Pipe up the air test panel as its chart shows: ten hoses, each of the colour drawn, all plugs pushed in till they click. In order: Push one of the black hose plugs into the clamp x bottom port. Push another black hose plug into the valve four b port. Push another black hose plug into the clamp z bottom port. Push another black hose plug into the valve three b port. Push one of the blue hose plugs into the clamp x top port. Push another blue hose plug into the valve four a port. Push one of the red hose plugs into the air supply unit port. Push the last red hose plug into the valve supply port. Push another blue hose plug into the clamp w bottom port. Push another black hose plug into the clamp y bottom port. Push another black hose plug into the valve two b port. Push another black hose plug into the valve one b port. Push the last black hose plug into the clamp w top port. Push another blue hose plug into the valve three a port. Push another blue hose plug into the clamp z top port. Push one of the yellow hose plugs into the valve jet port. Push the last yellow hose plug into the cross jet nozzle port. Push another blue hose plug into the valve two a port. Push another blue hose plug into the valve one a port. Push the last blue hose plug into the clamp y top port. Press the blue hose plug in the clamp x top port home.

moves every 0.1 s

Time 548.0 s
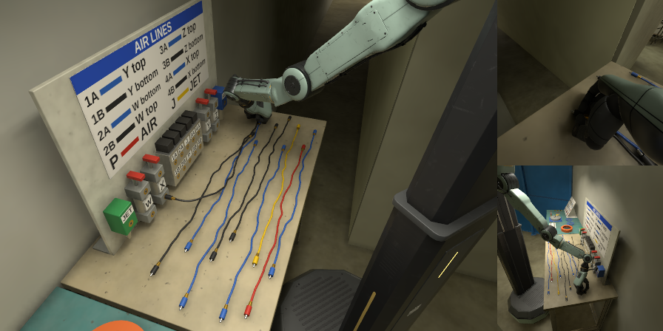C541 R512689553485589543599510513000t522542628i525568631m508552578r487550570e543601463

R499483498500499500500
R496479491500496499500t504518490i504482488m500501498r500501498
R494482482499492499500t504520489i504480487m500501499r500502499
R493485477499491499500
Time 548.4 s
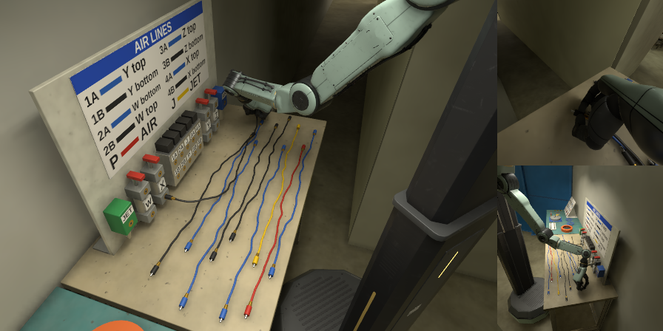C541 R510681547483590540597509521000t522542628i525568631m508554575r487552568e548608455

R491487472499489499500
R488490467499485498500i504480486
R487494463499484498500
R486496461499484498500
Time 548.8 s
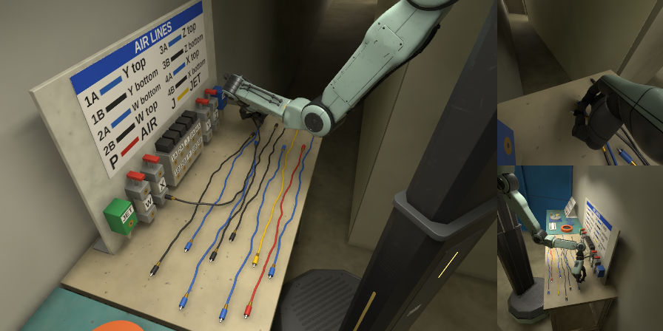C541 R505677532477591535591507541000t522542628i525568631m508554575r487552568e556617442

R485496461499483498500
R485494462499483498500
R486494462499483498500
R486495461500483498500
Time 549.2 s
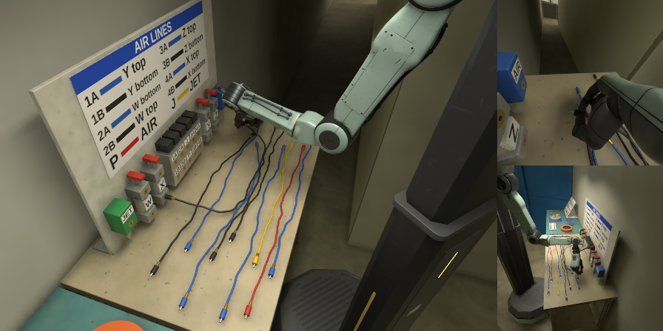C541 R498675514472592527577504563000t522542628i525568631m508554575r487552568e564622430

R486495461500484498500
R485496462499484498500
R485497463499483498500
R486499463500483498500
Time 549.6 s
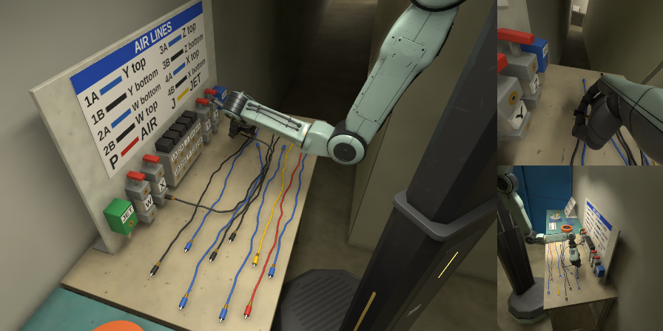C541 R492673497470593520559502581000t522542628i525568631m508554575r487552568e571625422

R486499462500484498500
R484498462500484498500
R479501466500484498500
R475507472500485498500
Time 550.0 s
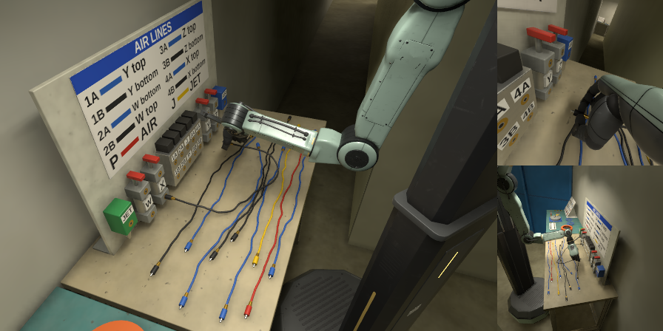C541 R484673480469594513537499593000t522542628i525568631m508554575r487552568e576626417

R474511483499490499500
R477514495499495500500
R486511501
R495504501
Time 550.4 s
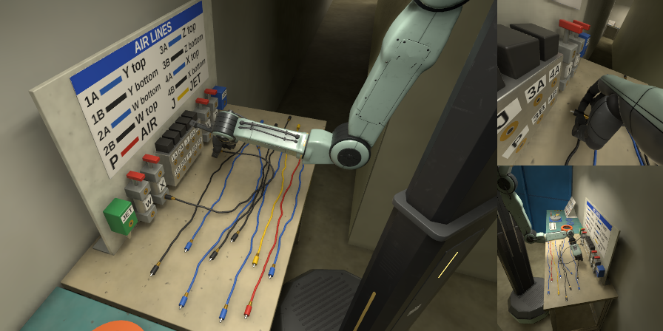C541 R476678477470595511531499595000t522542628i525568631m508554575r487552568e571625418

Rt505520489
Rt505516492i503483489r500500499
Rt504512494i502487491m500501498r500501498
Rt503508497i501491494
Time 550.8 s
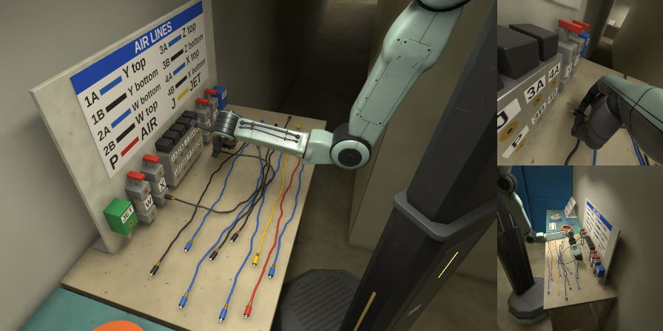C541 R476678477469595510531499595000t523542628i525568630m508555574r487553566e571625418

Rm500500499r499500500
R500500500m500499501r500499501
hold
hold
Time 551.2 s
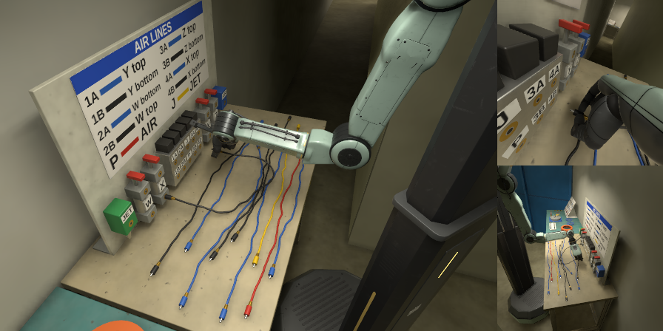C541 R476678477469595510531500595000t523542628i525567630m508554575r486552567e571625418

hold
hold
hold
R492498504499500498500
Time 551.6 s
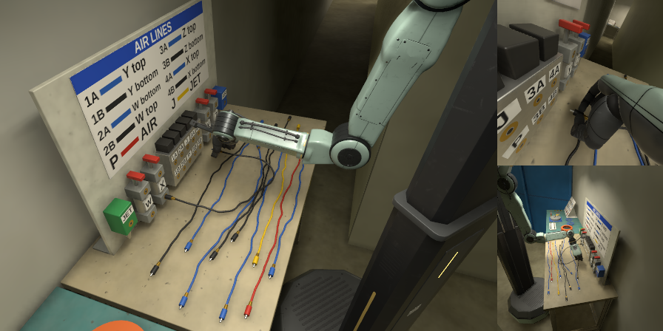C541 R475678478470595510531500595000t524542628i525568630m508554575r487552567e571625418

R483497507498500495500
R479498508499501495500t502509496i502490494m500500501
R481499506499501496500t501508497i502491495
R486499504
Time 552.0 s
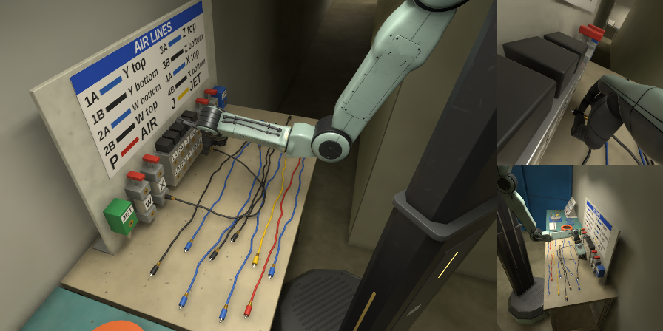C541 R467678481476597509531499595000t524542628i525567630m508554576r487552567e559622421

R491499503
R493500502
R493500502t501508496
R494501502t502509496i502490494
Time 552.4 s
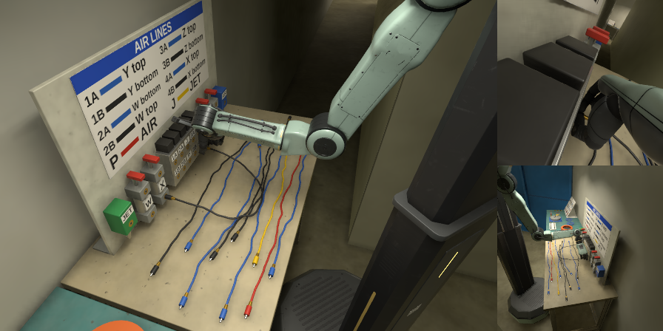C541 R465678481476597509531499595000t523542628i525568630m508554576r487552567e555621423

Rt503512494i502488492
Rt503514493i502486490
R497499501t504516492i503484489
Rt504518491i503482488
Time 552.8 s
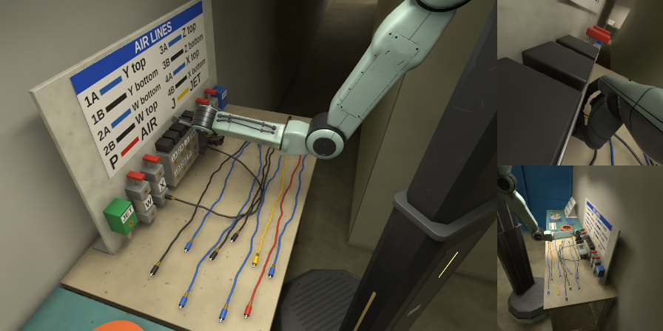C541 R464678482476597509532500595000t522542628i528567630m508554576r487552567e555620423

Rt504520489i500479485
Ri503480486
hold
hold
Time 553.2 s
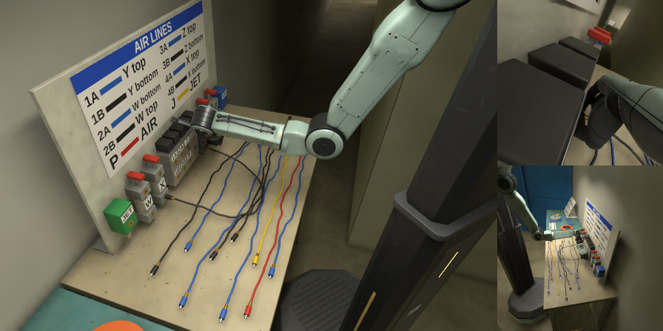C541 R464678481476597509531499595000t522542628i525567630m508554576r487552567e555620423

R496499502500501500500
R493498503500503500500
R491497504500505500500
R489498504500506500500
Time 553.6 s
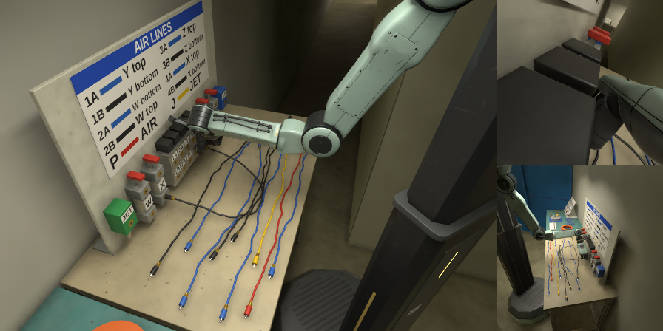C541 R463678481477597510536499593000t522542628i525567631m508554576r487552567e552619423

R490498504500505500500
Rt504520488i504480486
hold
hold
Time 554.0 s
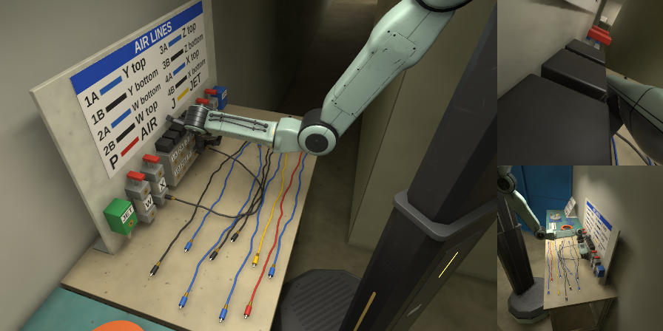C541 R462678482478597510539499592000t520543628i525568631m508554576r487552567e550618424

R496498502t504514493i503485491
R498498502t501504498i500495498
R499498501t500499500i501500500
R499499501i500501500
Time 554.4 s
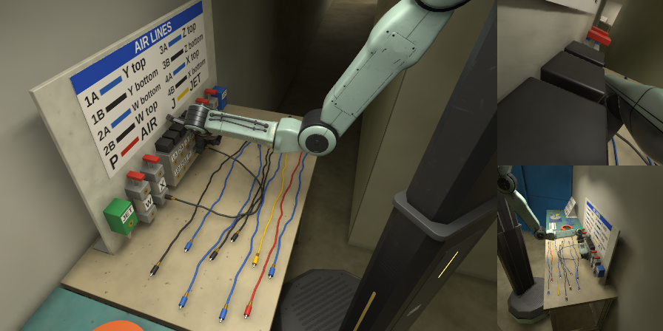C541 R462677482477597510539499592001t519541628i525568631m508554576r487552567e550618424

Rt501499500
Rt501499500i500501500
Rt501496500i500504500
Rt501491502i499509499m500499505r500498504
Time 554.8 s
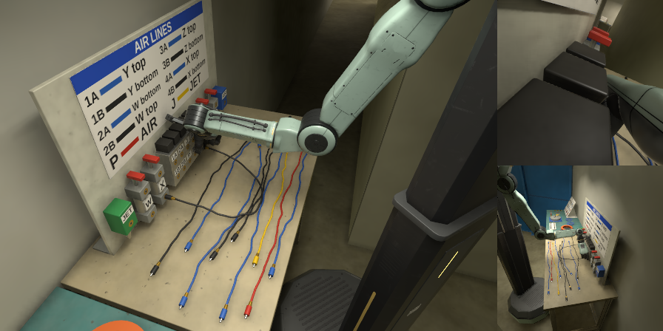C541 R462677482477597510539499592005t520539628i525571631m508554576r487552567e550618424

Rt501494500m500498508r500498506
Rt501498500i499504499m500498509r500499506
R503493499t501502500m500500507r500499507
R508483499500501500500m500501505r500499506
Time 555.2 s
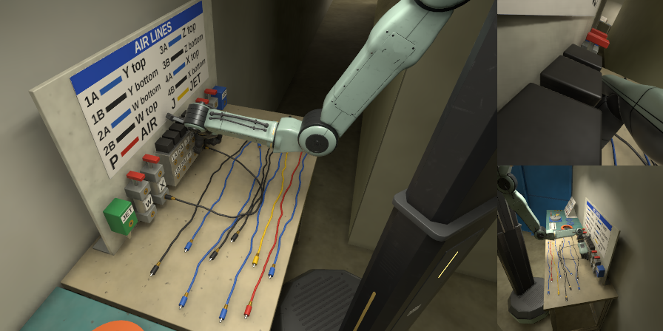C541 R463675482477597510539499592010t521535629i523577630m508552586r487549576e550619424

R514479502500505501500m500501504r500499505
R520481506500511502500i500500501
R523488509500515502500
R523498511500517502500
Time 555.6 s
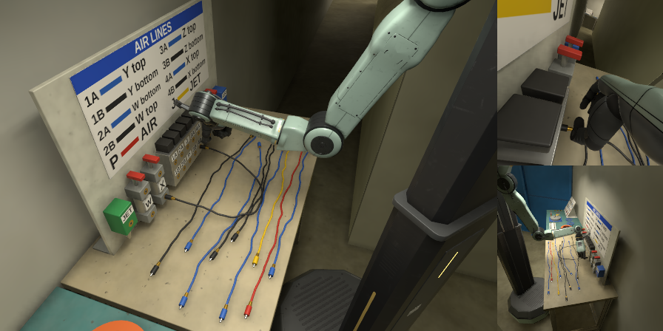C541 R472668485476596515555501584010t522536629i523578631m508553589r487549579e554620423

R522504512500517503500
R521505513500517503500
R520505513500517502500
R520506513501518502500
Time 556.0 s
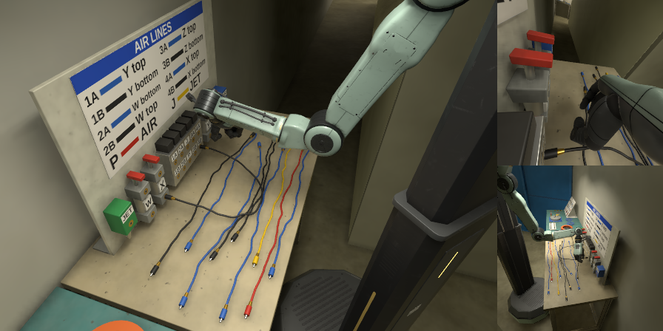C541 R481670491476595521575504566010t522536629i523578631m508553589r487549579e555620425

R519507513501517502500
R520508513501517502500
R521508512501517502500
R522507512501517502500
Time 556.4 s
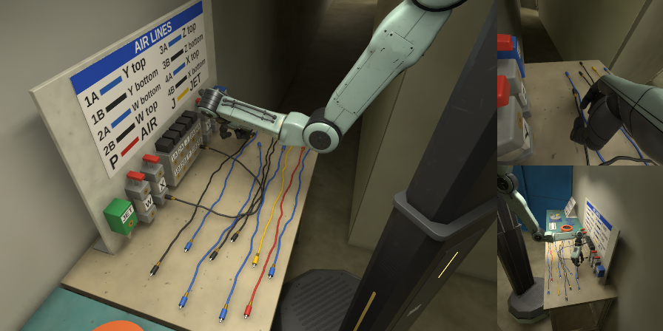C541 R490674497479594528589506544010t522536629i523578631m508553589r487549579e555620428

R521506512501517502500
R519506512502517502500
R518505512502517502500
R518505513502517501500
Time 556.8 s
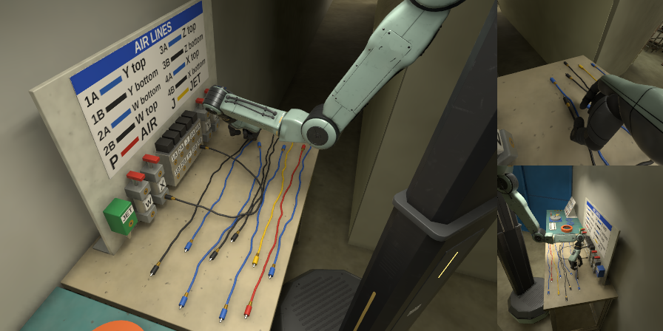C541 R499676503484592536598509519010t522536629i523578631m508553589r487549579e554619431

R516503511502515501500
R513503508501512501500
R509502505500508501500
hold
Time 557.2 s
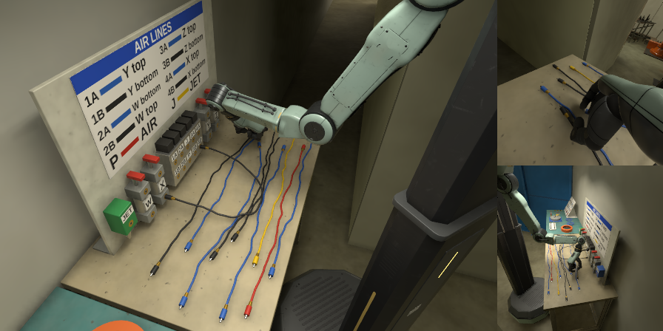C541 R504678507489591539599510504010t522536629i523578631m508553589r487549579e553618434

R501499501
hold
hold
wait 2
R502504506499504500500
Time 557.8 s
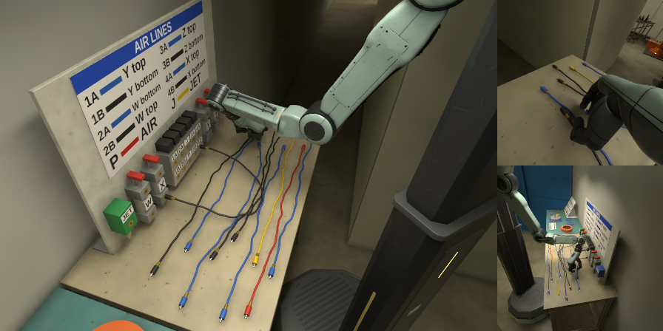C541 R504678507489592539599510503010t522536629i523578631m508553589r487549579e553618435

R504509514498509500500
R505516521497511500500
R507520524497512500500
R506520517498509500500
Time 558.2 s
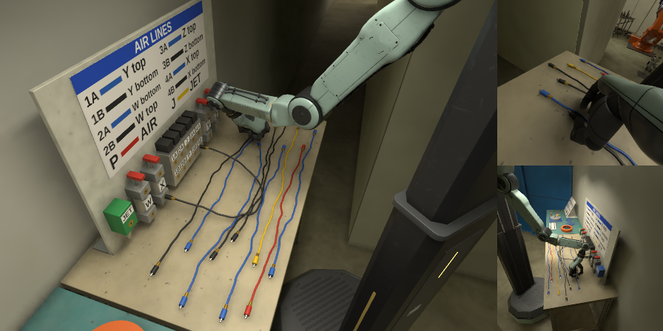C541 R507685517496593537598510486010t522536629i523578631m508553589r487549579e547612444

R503518508499504500500
R501514502
R499510500
R500511500r500500501
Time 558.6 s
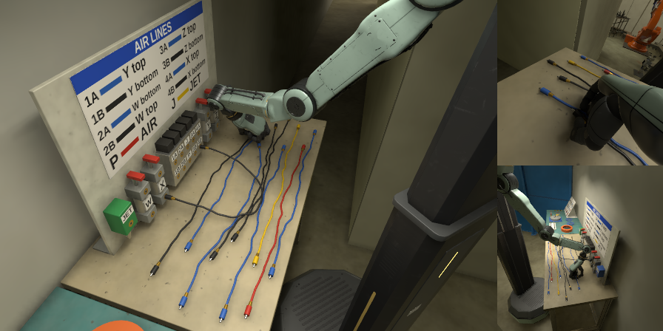C541 R507689517498594535598509484010t522536629i523578631m508553589r486548578e543608449

R500510501
Rr500501502
hold
hold
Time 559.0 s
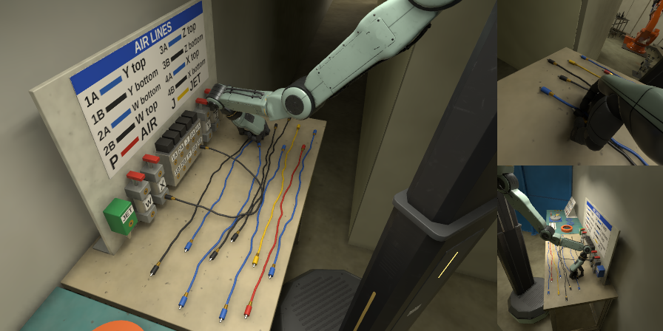C541 R507689518498594533598508483010t522536629i523578631m508553589r486548579e542607449

Ri500499500
R501508500t500503500i500496500
R501507500t501504500i501494500r500501501
Ri501494500
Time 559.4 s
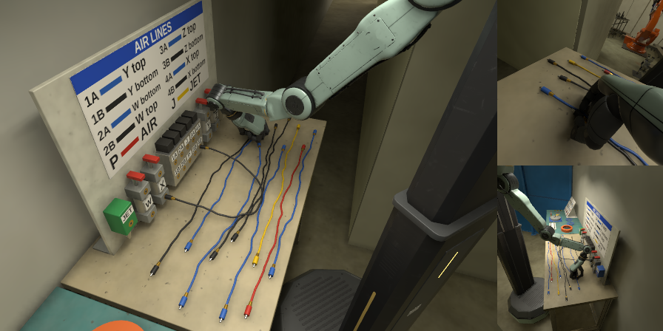C541 R507689518498594534598508483006t522538629i524574631m508553589r486548579e542608449

Rt500498500i501494500
R501507499i501494499
Ri501493499
Ri500494499
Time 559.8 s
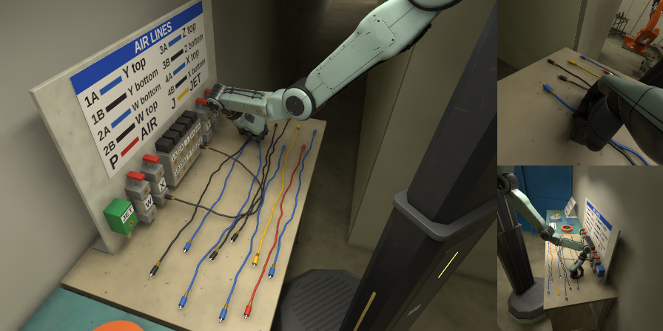C541 R507689517498594534598508483006t522535629i525568632m508553589r486548579e542608449

Ri500494499
Rt501504499i501496498r500501500
Rt501511495i502490493m500500498r500501498
Rt502520491i504482488m500499496r500500497
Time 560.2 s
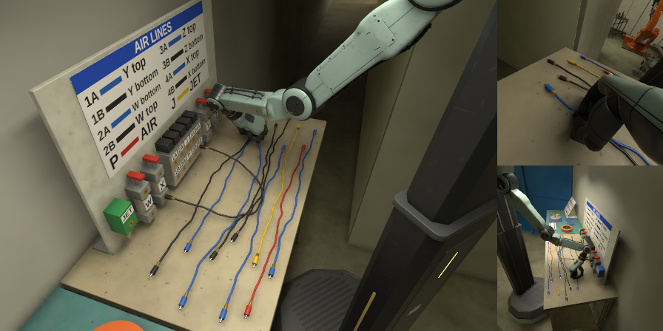C541 R507689517498594534598508483004t522537629i525567632m508553589r486548578e542608449

Rt503525487i505477483r500500496
R501504500i505479486m500500496r500500496
R502497500502500500500m500500496r500501497
R505494499501500498500m500500496r500501497
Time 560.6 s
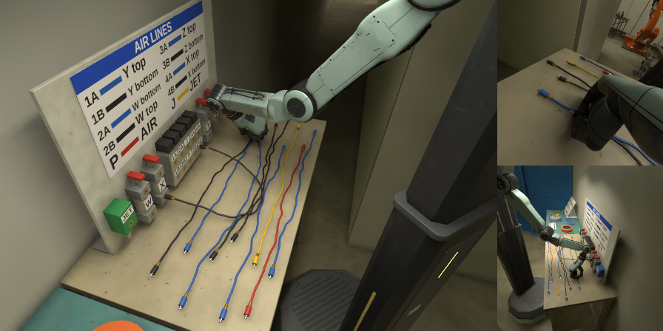C541 R508688517498594535598508483000t522539628i525565631m508552583r486548573e543609448

R511497498501499496500t503523488m500500496r500501497
R512503497500499495500t502519491i504482488m500500496r500501497
R507508498t502514493i503486491m500500496r500501497
R502507500t502511495i503488493m500500497r500501497
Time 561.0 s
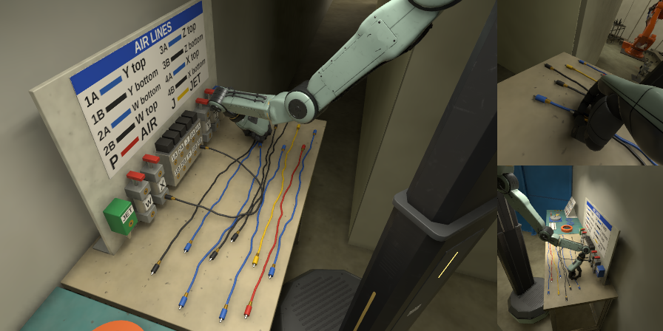C541 R512689517503594535599503484000t522539628i525565631m508552578r486550569e544610448

Rt502513494i503486492m500501497r500501498
R501505501t502516493i501485491r500502499
R501504501500500500500t503519491i498484490m500502499
Rt503521490i503481488m500501500
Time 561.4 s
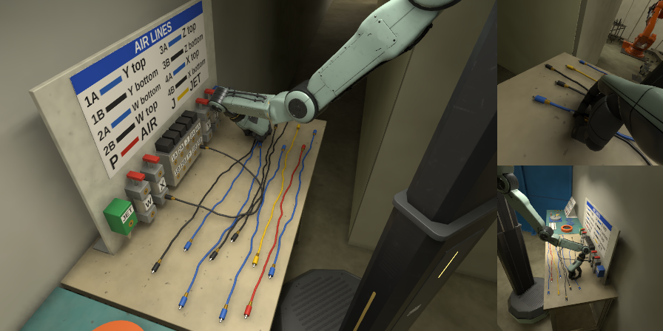C541 R512689517503594535599503484001t521539629i525564631m508554576r486552567e544609448

Rt504523488i505479486
R499500500500500500500t504524487i504478485
hold
hold
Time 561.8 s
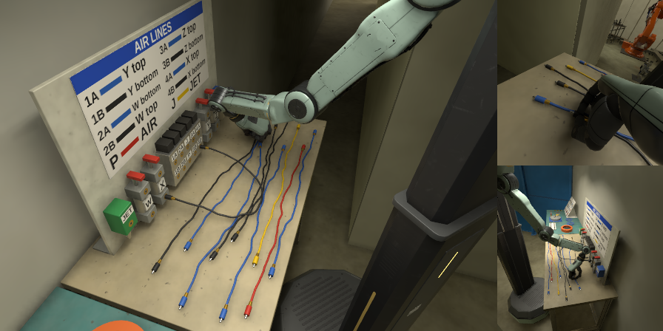C541 R512689517503593535599503484001t521539629i525564632m508554576r486552567e544610448

hold
hold
R500500500
hold
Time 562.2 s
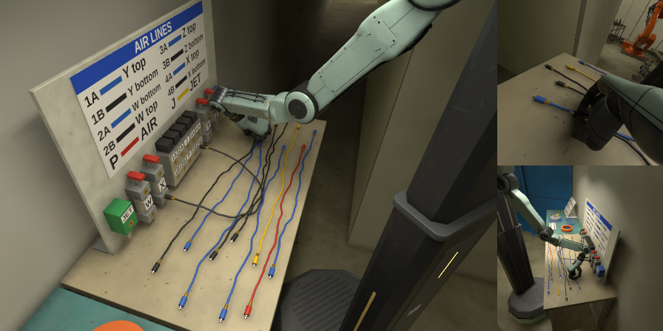C541 R512689517503593535599503484001t521539629i525564632m508554576r486552567e544610448

hold
hold
Rt504524487
Rt503518491i503486489m500499504r500498503
Rt501507497i500500496m500499507r500499506
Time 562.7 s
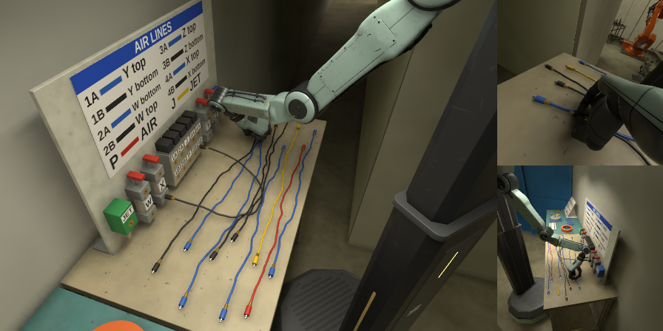C541 R512689517503593535599503484000t521540629i525564632m508554577r486551568e544610448

Rt501500499i499509498m500499512r500497510
Rt501498500i499509499r500500508
Ri499508500r500499506
Ri499503501m499500502
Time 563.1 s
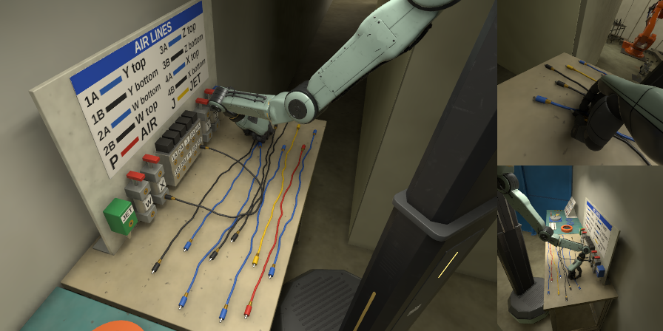C541 R512689517503594535599503484005t522539629i524574630m508553588r486550578e544610448

hold
Ri500499500m500500501
hold
R500501500
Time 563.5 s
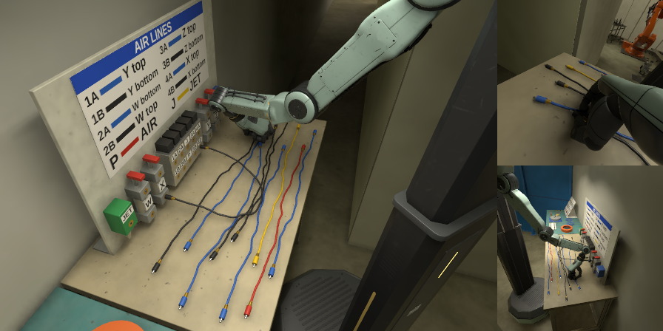C541 R512689517503594535599503484006t522538629i524575631m508553589r486549579e544610448

R501504499i500499500
R501507499
R501508499499500500500
R500507499t500501500
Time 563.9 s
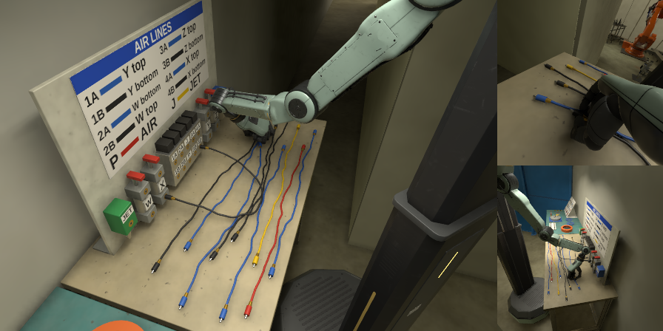C541 R513690517503594535599503484006t522538629i524573629m508553589r486549579e544609448

R499507499
Ri499501503r501499501
hold
Ri499502504
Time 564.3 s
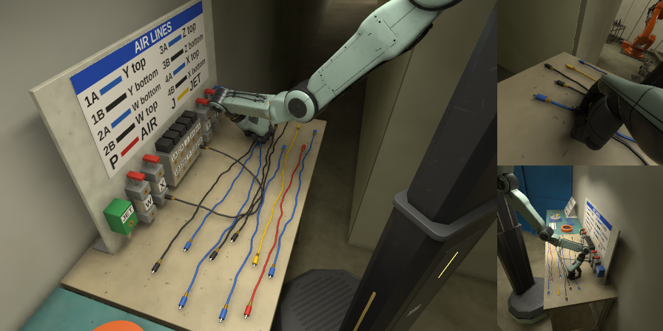C541 R513690517503594535599503484005t523539629i524573629m508553589r487548580e544609448

hold
Rt500501500i499503503
R499505499t500505500i500502502
R499504499
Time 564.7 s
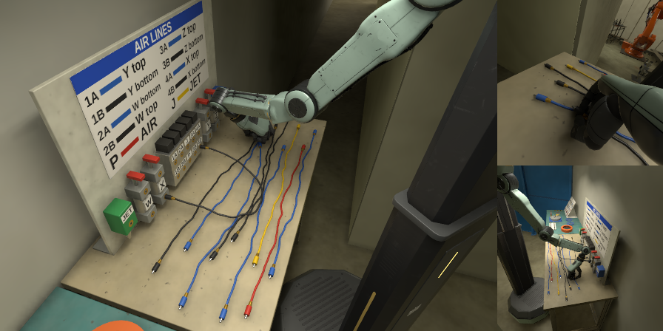C541 R513690517503594535599503484004t523540629i524573629m508553590r487548580e544609448

hold
Rt500503498i500497500m500500499r499501499
Rt501511493i501488495m500500496r499500497
Rt503519488i503481491r500500496
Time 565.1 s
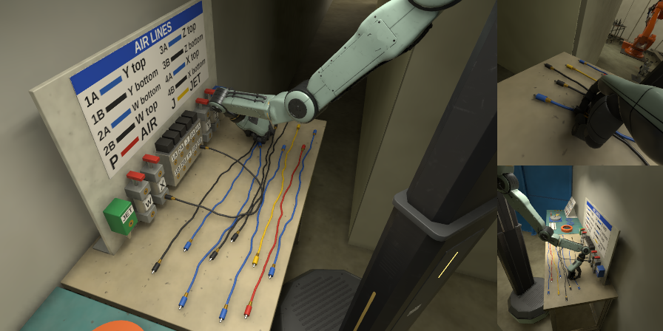C541 R512690517503594535599503484000t522544628i524572628m508553588r486548579e544609448

R499504499t503520489i503481491m500500496r500500496
Rm500500496r500500497
Ri502482491m500500496r500500497
Rt504520489m500500496r500501497
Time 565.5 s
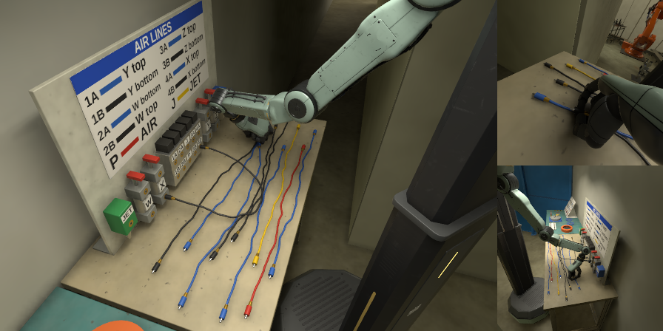C541 R512690517503594534599503484000t521545627i529570628m508553583r486548574e544609448

Rm500500496r500501497
Ri502482491m500500496r500501497
R500502499
R499501499m500501497r500501497
